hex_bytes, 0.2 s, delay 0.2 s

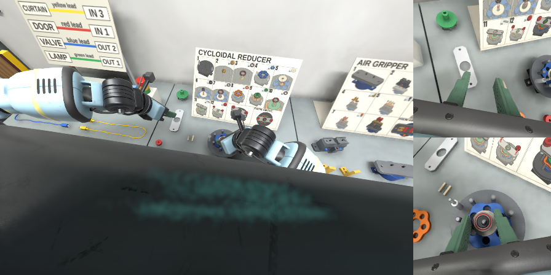R 68 506 316, -35 78 53, 84 0 55, 40. L -148 432 394, 38 80 47, 78 0 -63, 40. Base. Camera 1429, 0 84 54, 100 0 0

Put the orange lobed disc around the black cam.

87A800766800800800A3D77788F8167EC76083744C800800800
